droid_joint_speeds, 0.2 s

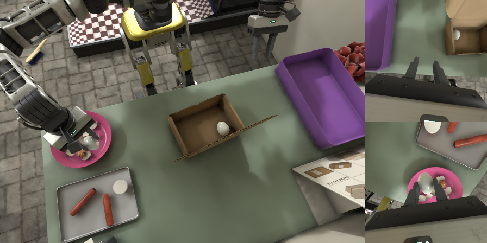R joints 67 77 -58 102 88 -91 -5, 431 -399 909, 15 8 -98, 48 -88 0, 34. L joints 55 63 -32 138 74 -99 47, 391 227 981, 51 -13 -85, -25 -97 0, 36. Torso joints 330. Base. Camera 674 -220 1498, -30 18 -94, 41 91 4

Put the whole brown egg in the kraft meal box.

[0.16, -0.55, 0.02, 0.14, -0.23, -0.26, 0.95, 0.70, 0.01, -0.01, -0.01, 0.01, -0.01, -0.01, 0.01, 0.67, 0.001, 0.000, 0.000, 0.00]
